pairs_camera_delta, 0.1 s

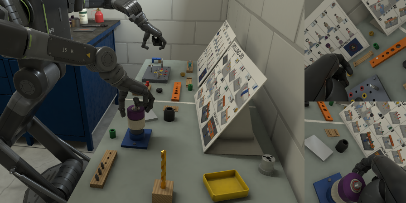R -57 29 850, 0 89 46, 89 -21 40, 68, tips 15 5 125, 24 88 126, 7 88 126, -10 40 65, -22 39 59. L 8 -259 1288, 1 89 46, -99 -5 12, 33, tips 15 -14 108, 16 -80 109, 6 -44 74, -10 -41 66, -22 -40 60. Base. Camera 1334, -1 -89 -46

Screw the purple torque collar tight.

R: position x=+2 y=+0 z=+0 rotation rx=-0.2 ry=-13.2 rz=-7.2 grip=+1 thumb thumb_x=+0 thumb_y=+0 thumb_z=+0 index index_x=+1 index_y=+0 index_z=+0 middle middle_x=+0 middle_y=+0 middle_z=+0 ring ring_x=+0 ring_y=+1 ring_z=+1 little little_x=+0 little_y=+0 little_z=+0 | L: position x=+0 y=+0 z=+0 rotation rx=+0.0 ry=+0.0 rz=+0.0 grip=+1 thumb thumb_x=+0 thumb_y=+0 thumb_z=+0 index index_x=+0 index_y=+0 index_z=+0 middle middle_x=+0 middle_y=+0 middle_z=+0 ring ring_x=+0 ring_y=+0 ring_z=-1 little little_x=+0 little_y=+0 little_z=+0 | base forward=+0 left=+0 turn_left=+0.0
